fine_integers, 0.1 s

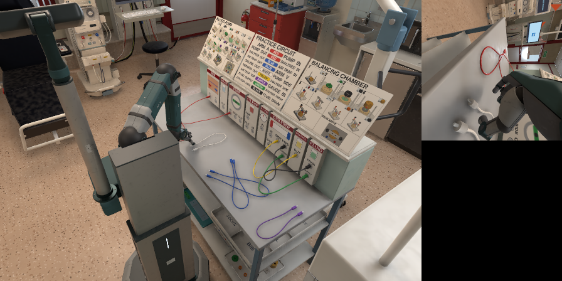R 322 -412 886, -16 -64 -75, 97 -25 0, 39, tips 15 9 115, 15 84 116, 6 43 74. Base. Camera -853 194 1978, 65 -41 -64, -53 -85 0
32233,-41195,88629,20498,15950,-7662,3914,1523,950,11545,1531,8385,11578,627,4342,7441,0,0,0

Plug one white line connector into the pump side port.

32233,-41200,88520,20504,15952,-7667,3936,1487,974,11570,1532,8399,11581,630,4344,7407,-24,0,-4
